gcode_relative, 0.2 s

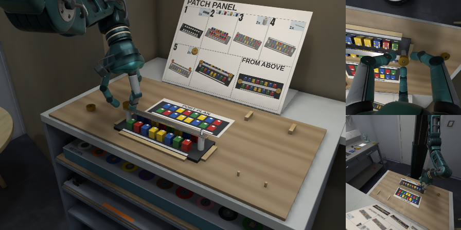R 528 -95 79, 0 0 -100, 76 65 0, 37, tips 0 -27 152, 23 14 152, -23 13 152. Base. Camera -177 -289 464, 86 9 -51, 10 -99 0

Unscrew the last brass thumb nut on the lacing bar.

G91 G1 X0.6 Y-0.5 Z0.2 A-0.1 B0.0 C-0.2 S35.5
M100 (thumb) 0.0 1.1 0.0
M100 (index) -2.3 -1.0 -0.1
M100 (middle) 0.8 -1.0 0.3
